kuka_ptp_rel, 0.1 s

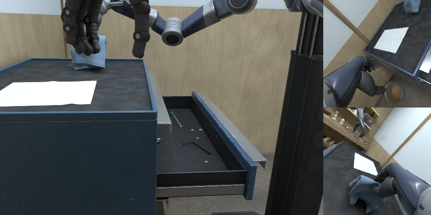R joints 32 68 -45 59 99 -78 -57, 623 -119 311, 14 42 -90, 29 85 44, 5, tips 15 31 125, 22 51 126, 4 52 126, -12 47 122, -28 49 110. L joints 72 79 -54 80 87 -89 -26, 500 418 334, 0 0 -100, -88 48 0, 60, tips 15 -9 124, 21 -84 125, 4 -84 125, -13 -85 122, -27 -87 109. Torso joints 585. Camera 471 818 373, -10 -95 -31, -100 9 2

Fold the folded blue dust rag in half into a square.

R: PTP_REL {A1 1.74, A2 -1.74, A3 0.51, A4 0.85, A5 0.08, A6 -0.46, A7 -1.34}
R: GRIP(0.0)
L: GRIP(60.1)
